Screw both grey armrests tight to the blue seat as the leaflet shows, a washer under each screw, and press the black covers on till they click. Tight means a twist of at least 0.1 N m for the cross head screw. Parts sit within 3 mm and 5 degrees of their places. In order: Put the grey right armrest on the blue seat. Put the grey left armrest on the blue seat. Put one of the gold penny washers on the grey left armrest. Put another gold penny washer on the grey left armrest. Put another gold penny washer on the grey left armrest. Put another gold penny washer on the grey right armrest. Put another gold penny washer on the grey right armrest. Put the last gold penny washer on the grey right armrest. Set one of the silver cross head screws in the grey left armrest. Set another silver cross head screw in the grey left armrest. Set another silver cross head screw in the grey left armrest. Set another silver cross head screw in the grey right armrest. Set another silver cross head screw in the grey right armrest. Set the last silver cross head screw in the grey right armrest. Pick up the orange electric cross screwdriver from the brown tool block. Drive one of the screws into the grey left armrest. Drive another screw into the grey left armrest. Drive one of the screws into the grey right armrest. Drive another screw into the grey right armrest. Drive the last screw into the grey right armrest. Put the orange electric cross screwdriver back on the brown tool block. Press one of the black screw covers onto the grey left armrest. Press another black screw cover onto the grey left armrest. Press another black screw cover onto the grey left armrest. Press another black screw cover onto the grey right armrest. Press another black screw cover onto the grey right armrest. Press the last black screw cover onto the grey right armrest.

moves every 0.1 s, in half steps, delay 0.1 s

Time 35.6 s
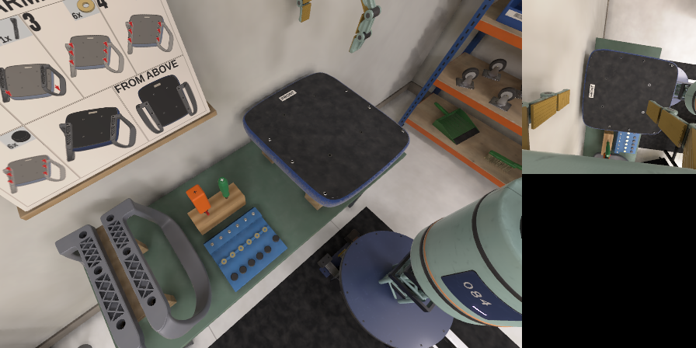C560 R541593418500600500563500422176e591428347

hold
B500505500
B500516500
B500532500
B501545500
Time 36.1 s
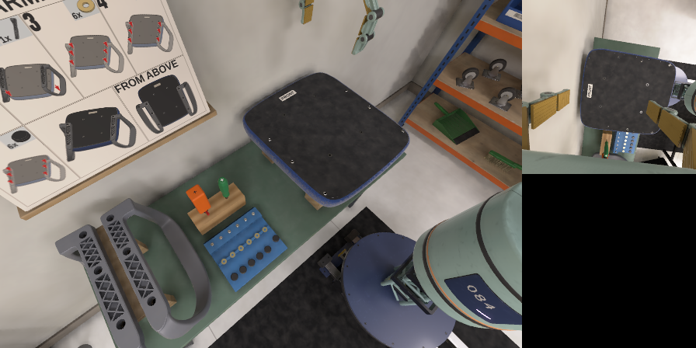C560 R544593415501600499563499422176e593429345

B501551500
B500550500
B500543500
B501530500
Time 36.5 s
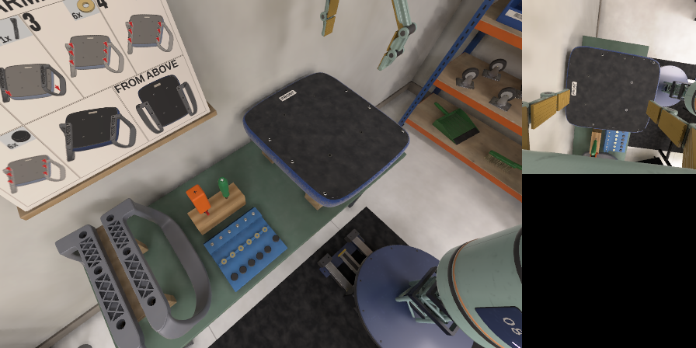C560 R557593398500600500563500422176e605429329

B500514500
hold
hold
hold
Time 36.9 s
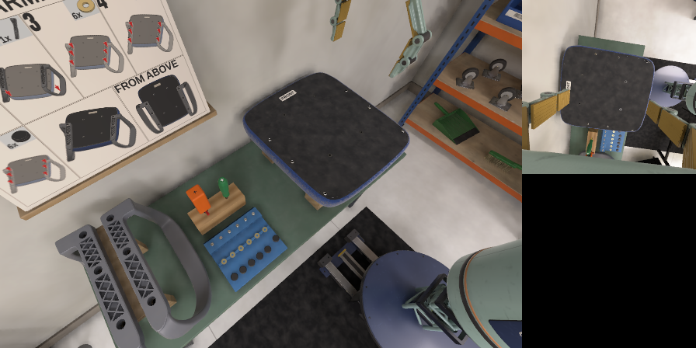C560 R561593394500600500563500422176e611428322

hold
hold
hold
R484504485500506500460
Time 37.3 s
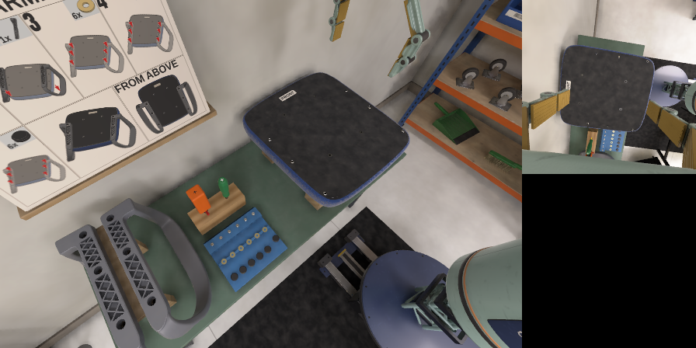C560 R560593394500600500563500422176e610428323

R463508469500512500460
R440514450500518500460
R428516440500522500460
R419518433500526500460
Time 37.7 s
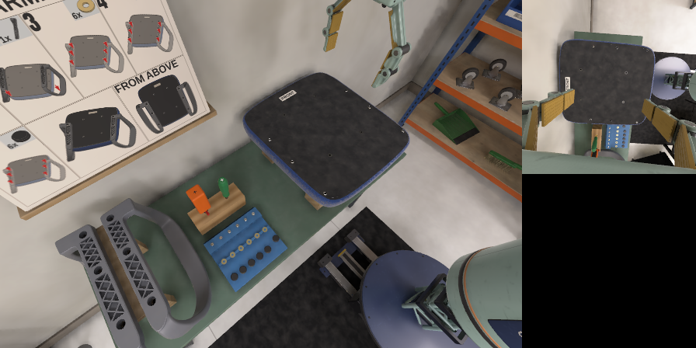C560 R552595386500600500555500416153e606429321

R414518432500526500460
R416518431499526503460
R415520428499526503460
R415520428499526503460
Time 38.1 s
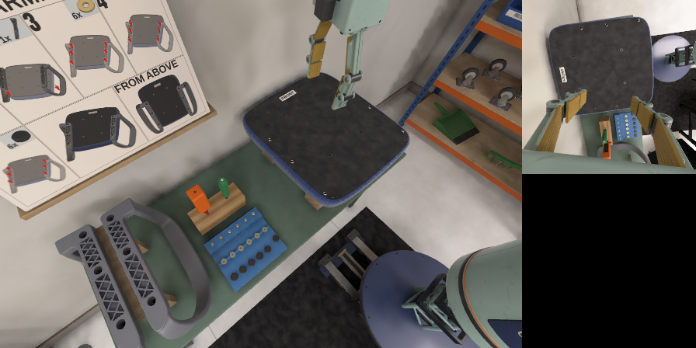C560 R534599372501600501537500407104e595431315

R413520428497526503461
R415518430497526503500
R415518428498526505500
R412518427498526505500
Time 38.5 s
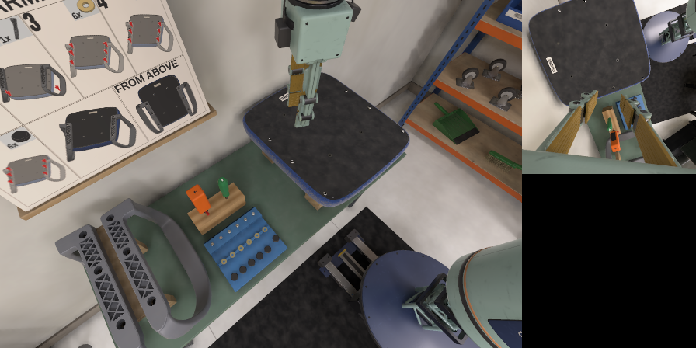C560 R516603356502600501518500402058e583434308

R413518428499526503500
R413518428499526503500
R413520428497528503500
R415518430498528505500
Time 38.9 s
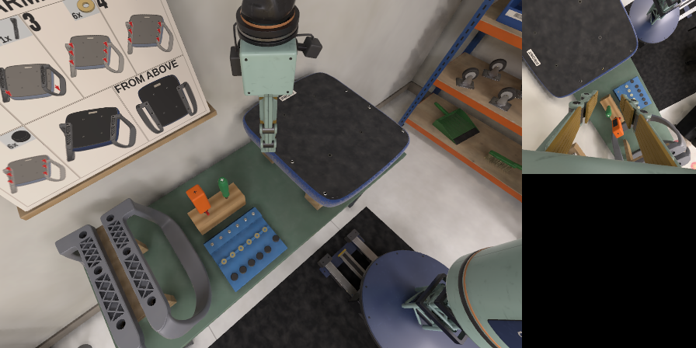C560 R497607341502600501498501400058e571439301

R415522430498526505500
R415520430498526505500
R416520431497526503500
R415520430499526503500
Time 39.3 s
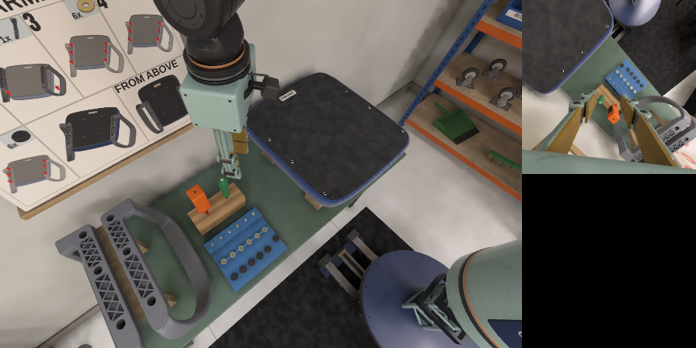C560 R479611326501600500477501403058e560445294

R415520430499526503500
R416518431500526504500
R414520432498526505500
R413520430498526505500
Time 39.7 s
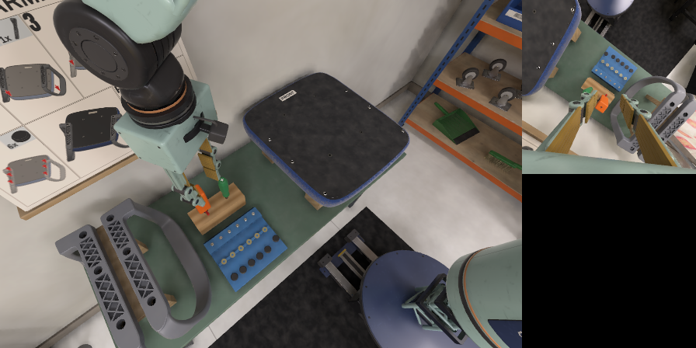C560 R461615311502600501459501409058e548453286

R412520431500526504500
R413520430499526503500
R413520430500526504500
R413520430500526504500
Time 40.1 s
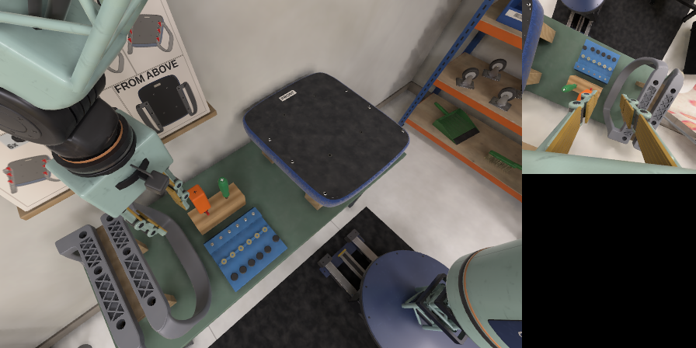C560 R443619296502600500442501419058e536464278

R416518431498528505500
R423520439498530505500
R433522448500528504500
R445540457500518504500
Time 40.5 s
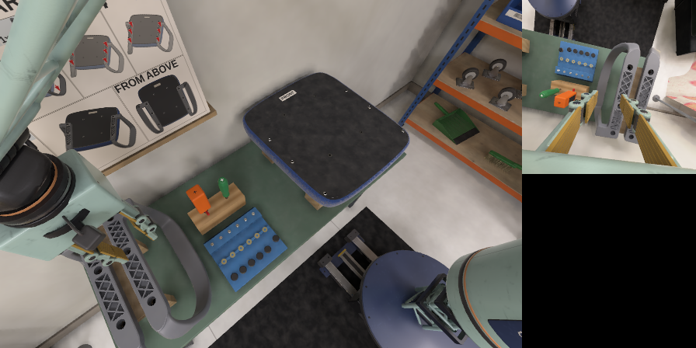C560 R426623282502600500426501433058e526476270

R457558465
R473562480
R489552494
R499528503
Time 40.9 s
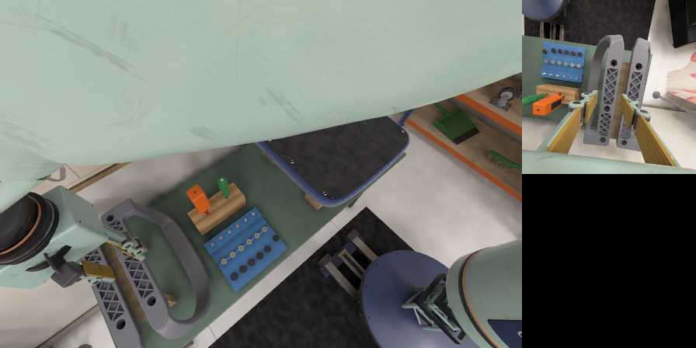C560 R418635275502600500422502437058e518488265

hold
R501498502
hold
hold
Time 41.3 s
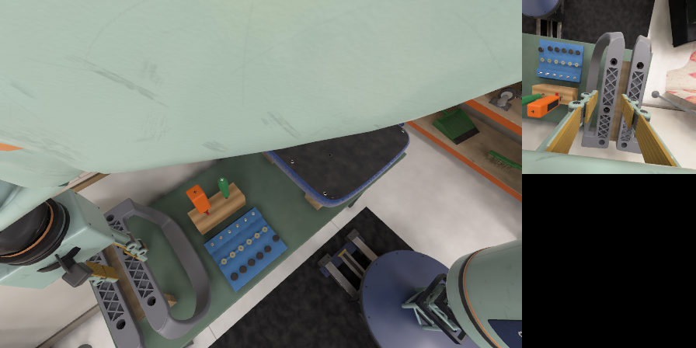C560 R418637275500600500422500437058e518489265

hold
R501500502
R499500503
hold
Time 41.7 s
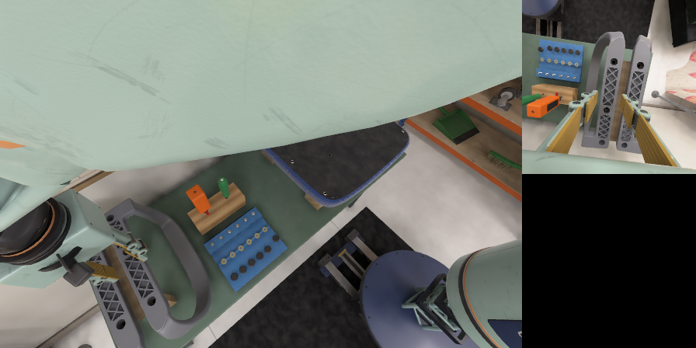C560 R419637275500600500422500437058e518489266

hold
hold
R497522503
R493544505500502500500
R495556504
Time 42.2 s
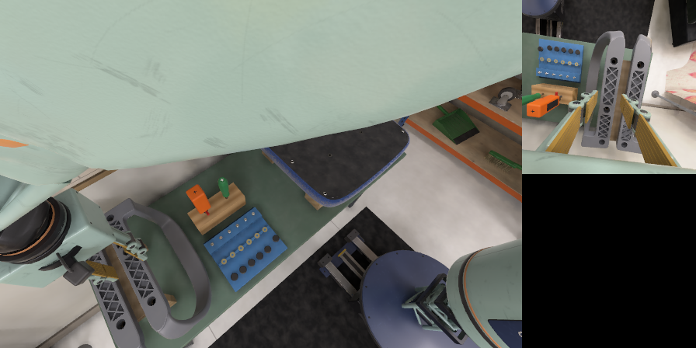C560 R418638276500600500422500437058e517490266

R498544501
R498522501
hold
hold
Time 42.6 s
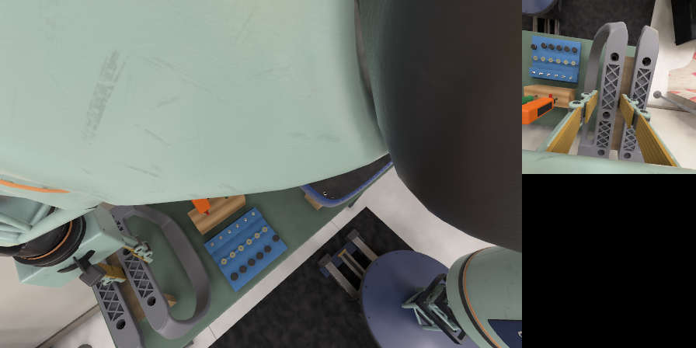C560 R417647276500600500422500438058e514496266

R500502500500500500467
hold
R500500500
hold
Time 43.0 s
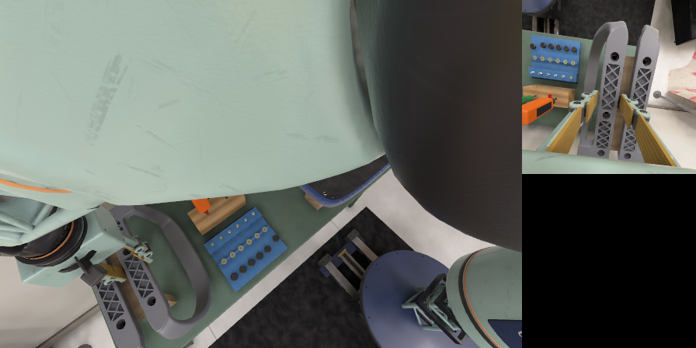C560 R417647276500600500422500438052e514496267

hold
hold
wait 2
R501476497
R504452494
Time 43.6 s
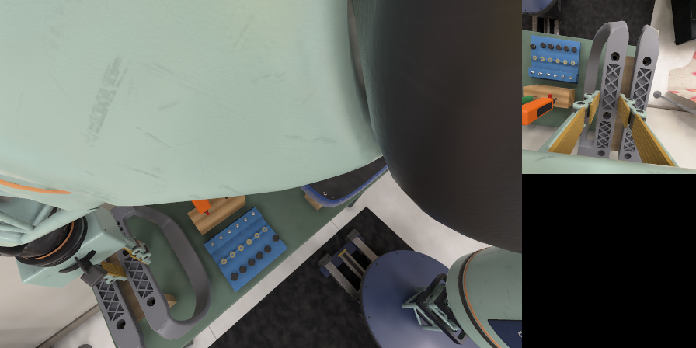C560 R417647276500600500422500438046e514496266

R518428485
R530422472
R544418459
R551410453
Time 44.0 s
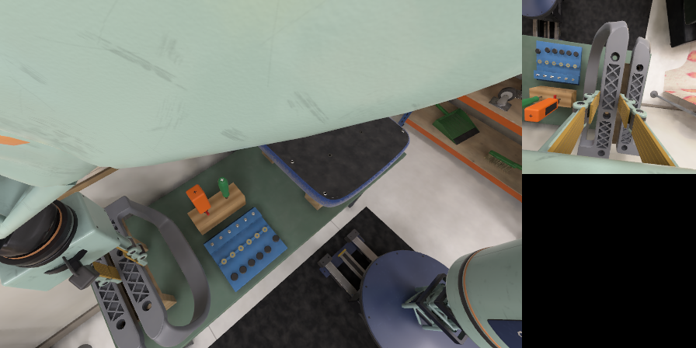C560 R421636273498600499422498438046e520485265

R546404452
R538396460
R522390474
R510386486
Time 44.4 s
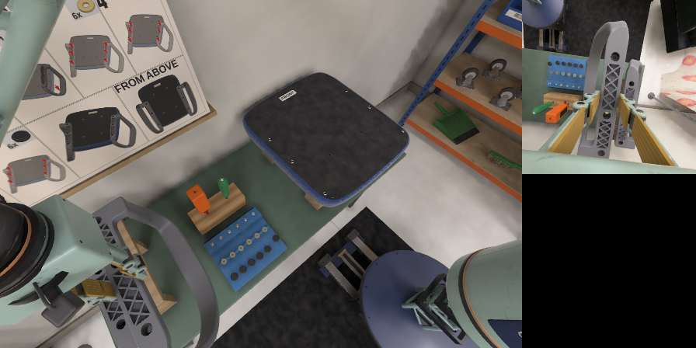C560 R430616264499600500421499438046e531468258

R499382492
R497384497
R512400508
R528418523
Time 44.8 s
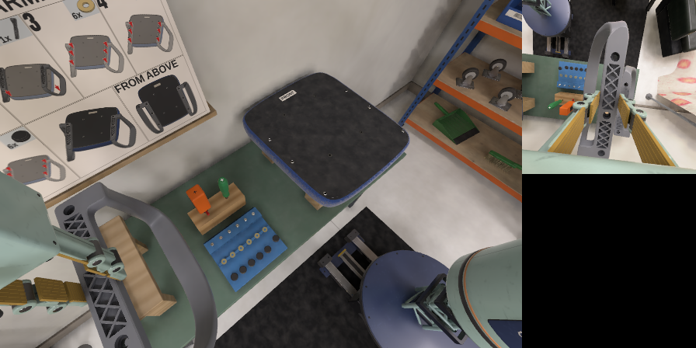C560 R432593262501600499421500438046e538458257

R554448541
R573470558
R586488568
R589492571
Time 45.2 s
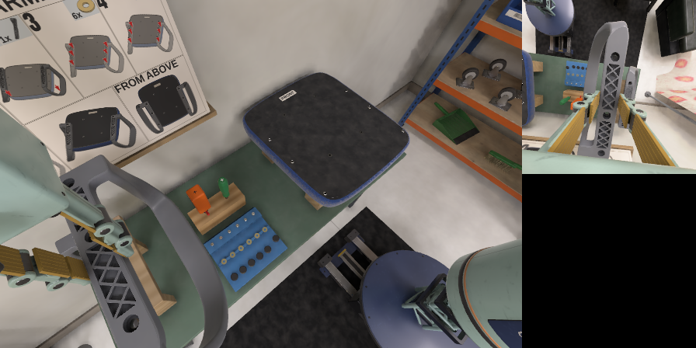C560 R442581270497600499422497438046e551446261

R590496573
R587496572
R589496571
R589496571
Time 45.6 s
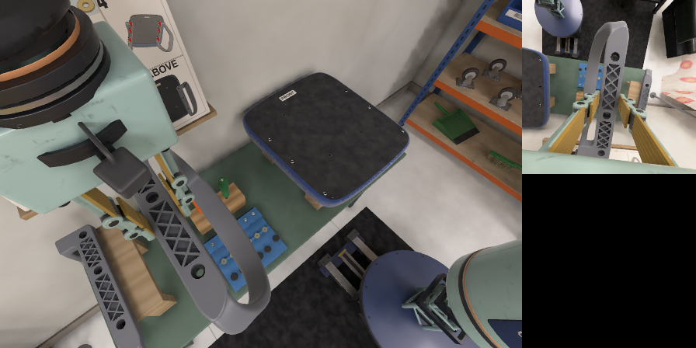C560 R461581285497600499422497438046e563436268

R589496571
R588496569
R587496572
R590496573
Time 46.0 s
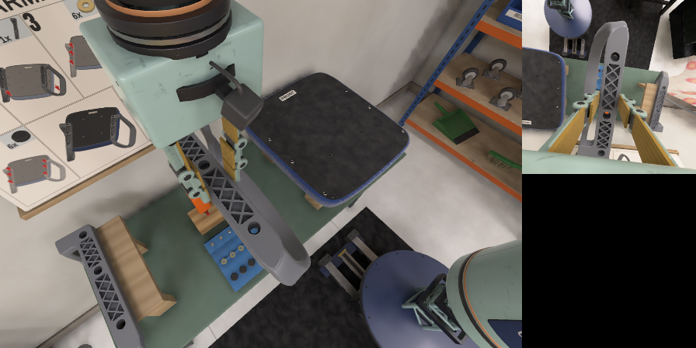C560 R480581300497600499422497438046e576429275

R590496573
R592496572
R591496570
R590496568
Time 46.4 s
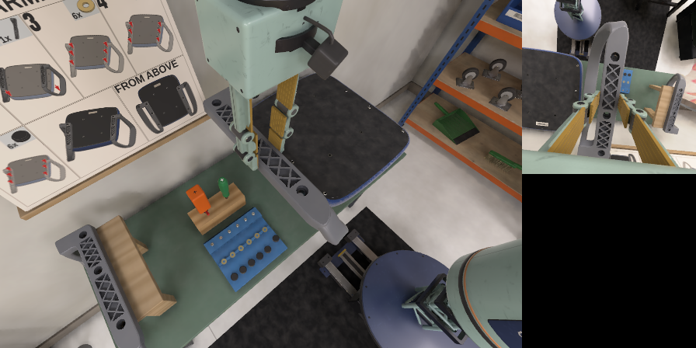C560 R499581315497600499422497438046e587424281

R590496568
R588498569
R588498569
R588500569
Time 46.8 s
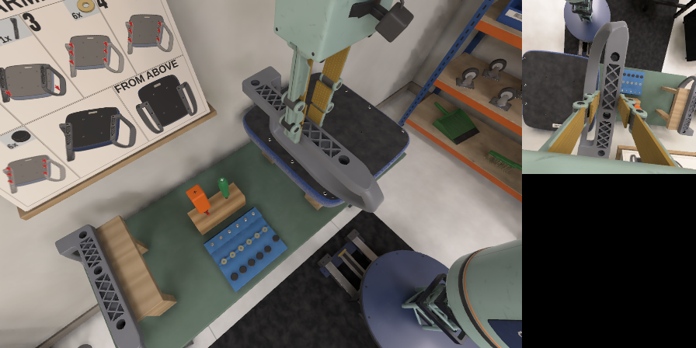C560 R518581329497600499422497437046e598420287

R587498572
R588498573
R590498573
R587498572
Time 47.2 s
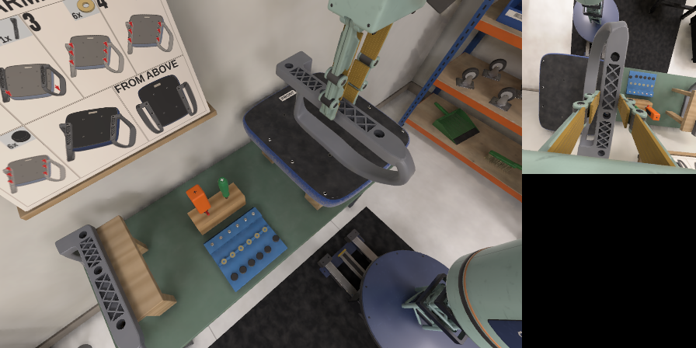C560 R537582344498600498422497437046e608417292

R589498571
R590498573
R590496573
R588496573
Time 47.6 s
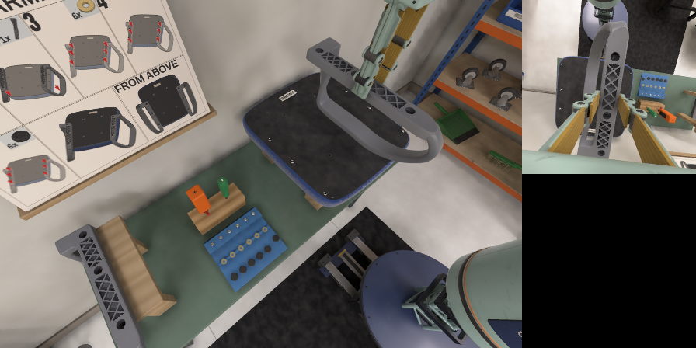C560 R556582359498600498422497438046e617416298

R588498573
R588498573
R590496573
R590496573
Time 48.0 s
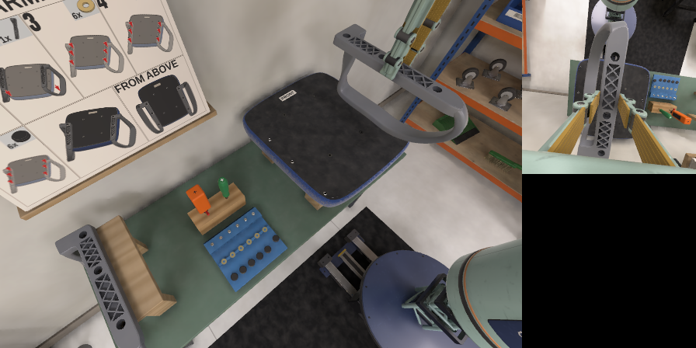C560 R575582374498600498422497438046e625416305

R590498573504500494500
R589500571
R584504569
R574512564
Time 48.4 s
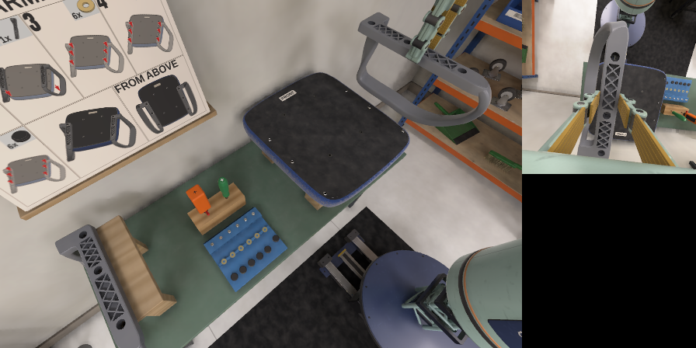C560 R594582389498600498422497437046e632417312

R547538551
R522566536
R502590523
R494602517
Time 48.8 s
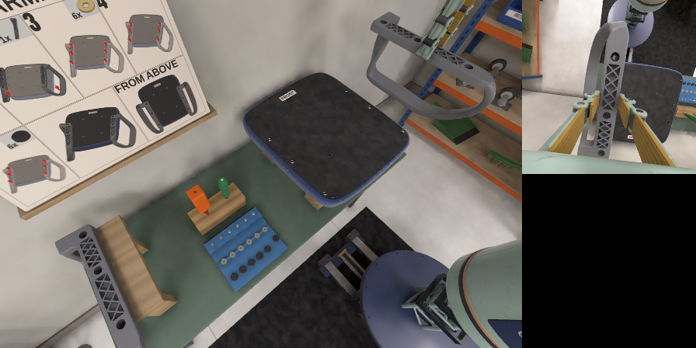C560 R605591400499600499422498437046e635422323

R490608514
R490610512
R489604511
R488598509
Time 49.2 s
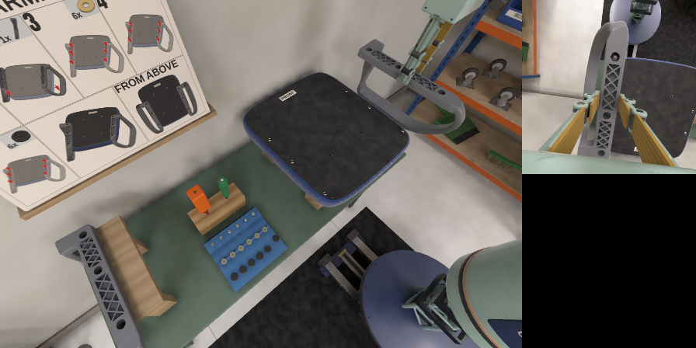C560 R604614403499600500422499437046e628433339

R486588503
R483580500
R484566498
R486556497
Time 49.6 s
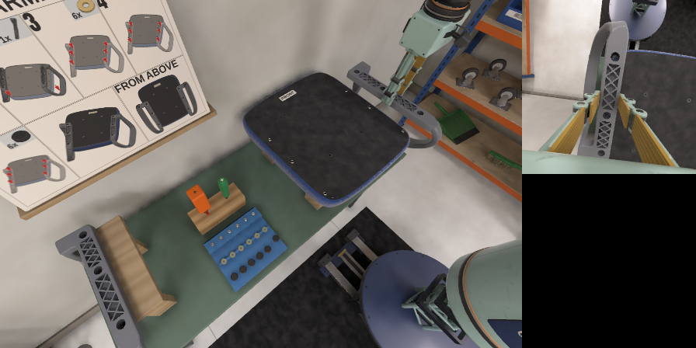C560 R601634403500600500422499437046e621445353

R490544497
R493530498
R497516499
hold
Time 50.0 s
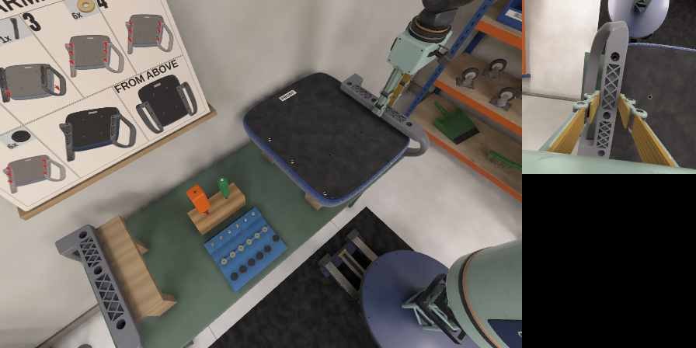C560 R599645403500600499422499437046e617452359

hold
hold
R497498499
R495500498
R497502497
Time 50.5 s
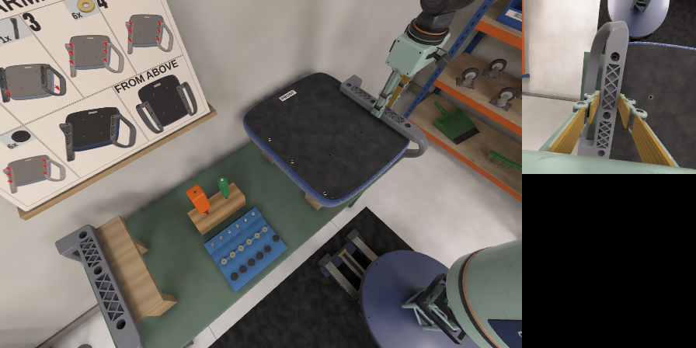C560 R598645403500600499422499438046e616452360

R499502498
R500502500502500499500
R500502500
R500502500
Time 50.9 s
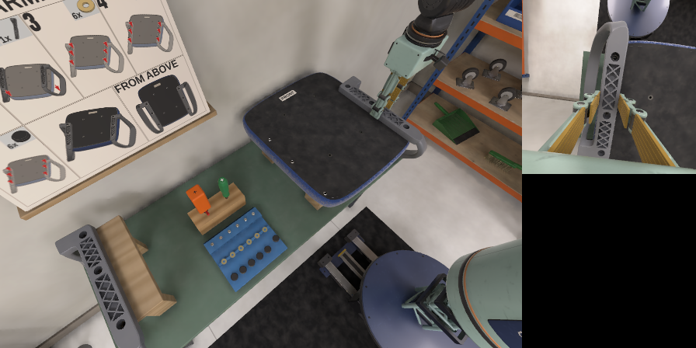C560 R598646403500600499422499437046e616453360

R500502500
hold
hold
R500496500
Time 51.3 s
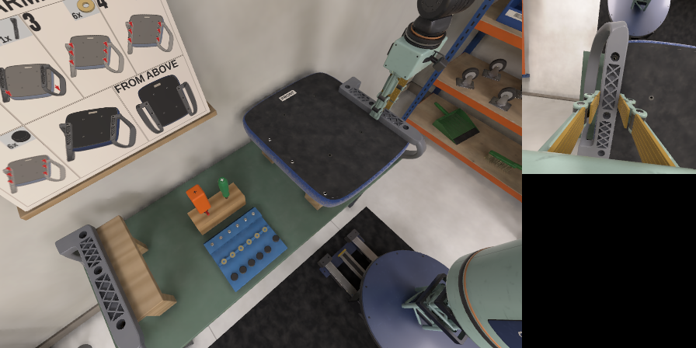C560 R598647403500600500422500438046e615454361

hold
hold
hold
R500500500500500500514
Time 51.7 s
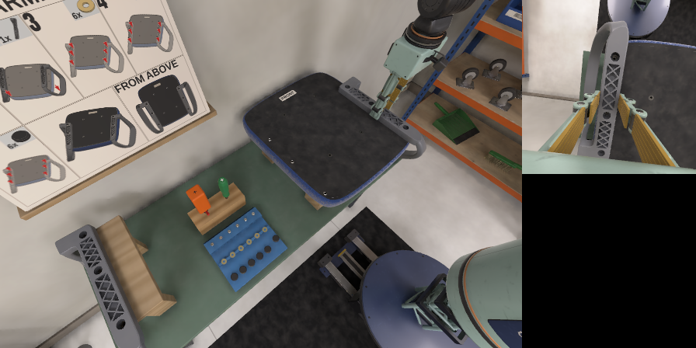C560 R598647403500600500422499437046e616454361

R500500500500500500512
hold
hold
hold
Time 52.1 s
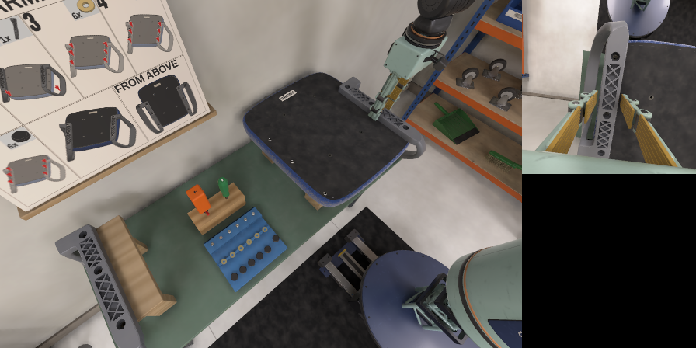C560 R598647403500600500422499437060e616454361

hold
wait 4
R501502497
hold
hold
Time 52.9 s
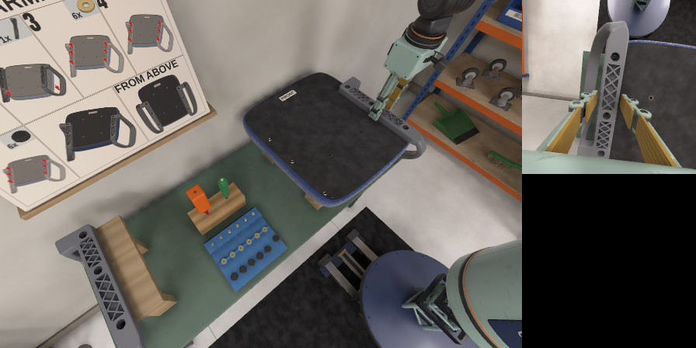C560 R598647402500600500422499437058e616454361

hold
R500478500
R498456501
R494434496
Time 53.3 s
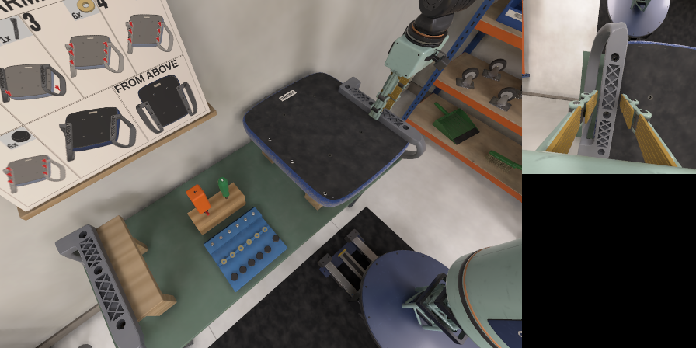C560 R598645403500600500422500437058e616453360

R488428492
R471440479
R451464467
R431488454
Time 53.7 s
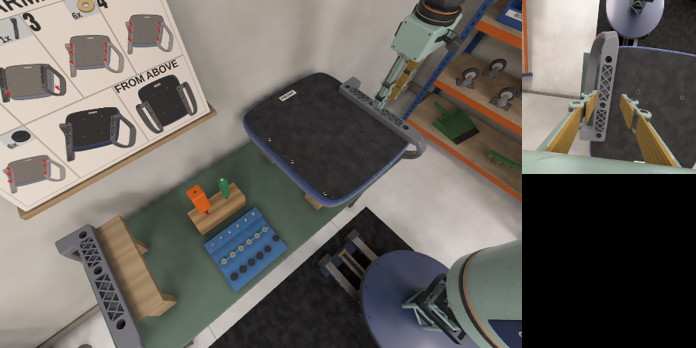C560 R594631399499600500422500438058e618443350

R418498441
R410500438
R407500437
R410498438
